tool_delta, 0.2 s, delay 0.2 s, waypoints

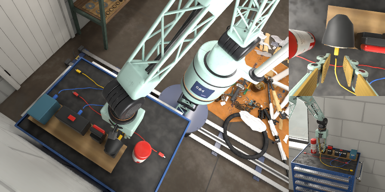R -4 778 200, 0 100 0, -86 0 51, 38. Camera 1825, 10 90 42, 99 -12 0

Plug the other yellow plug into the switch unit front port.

R449589489500499545500
